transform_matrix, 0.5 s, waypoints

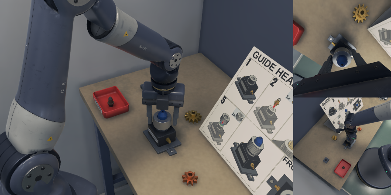R 382 -222 80, 0 1 -100, 15 -99 -1, 61. Camera -298 -351 736, 75 19 -64, 24 -97 -1
matrix: 0.989 0.150 0.000 0.382 0.150 -0.989 0.007 -0.222 0.001 -0.007 -1.000 0.080; gripper: 0.061

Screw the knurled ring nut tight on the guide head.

matrix: 0.394 0.919 0.001 0.382 0.919 -0.394 0.005 -0.222 0.005 -0.001 -1.000 0.081
